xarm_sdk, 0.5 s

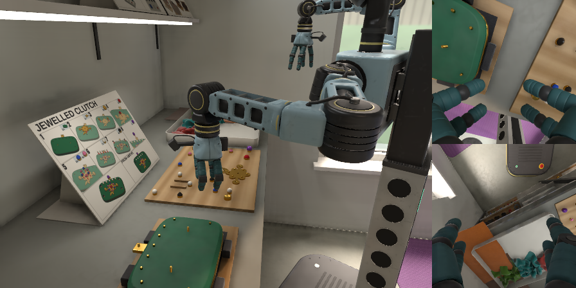R 365 -248 327, 0 0 -100, 0 100 0, 112, tips 19 -66 131, 19 66 131, -19 66 131, -19 -66 131. L 261 498 109, 0 1 -100, 74 -67 -1, 44, tips 19 30 114, 19 -30 114, -19 -30 114, -19 30 114. Base. Camera -167 1001 476, 58 -73 -36, -78 -62 0
right.set_servo_cartesian([364.7, -247.6, 326.7, 180.0, -0.1, -180.0])
right.set_gripper_position(850)
right.move_thumb(18.6, -65.8, 131.2)
right.move_index(18.6, 65.7, 131.2)
right.move_middle(-18.6, 65.7, 131.2)
right.move_ring(-18.6, -65.7, 131.2)
left.set_servo_cartesian([260.8, 497.7, 109.3, -179.7, -0.4, 47.7])
left.set_gripper_position(334)
left.move_thumb(18.6, 30.1, 114.3)
left.move_index(18.6, -30.0, 114.4)
left.move_middle(-18.6, -30.2, 114.1)
left.move_ring(-18.6, 29.9, 113.9)
base.move(0.0, 0.0, 0.0)

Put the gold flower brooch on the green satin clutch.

right.set_servo_cartesian([364.9, -247.7, 327.1, 179.9, -0.1, -180.0])
left.set_servo_cartesian([285.1, 442.3, 106.9, -179.9, -0.2, 23.0])
left.set_gripper_position(336)
left.move_thumb(18.5, 30.8, 113.9)
left.move_index(18.6, -29.9, 114.0)
left.move_middle(-18.6, -30.8, 114.2)
base.move(-0.1, 0.1, 0.0)
